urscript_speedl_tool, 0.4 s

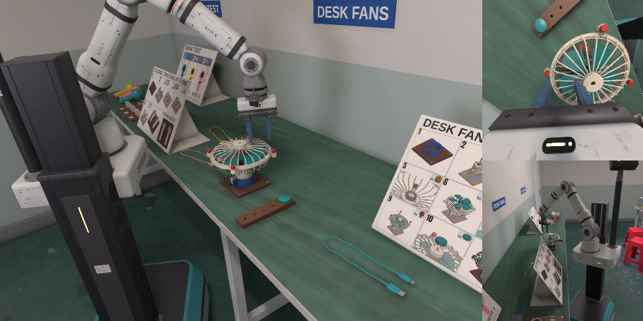R 11 436 978, 0 100 0, -100 0 0, 45. Base. Camera 603, -5 46 88, 99 11 0

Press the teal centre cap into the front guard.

speedl(in_tool([0.193, -0.072, 0.082, -0.01, -0.02, -0.42]), a=5)
rq_move(150)
set_base([0.000, 0.000, 0.000])
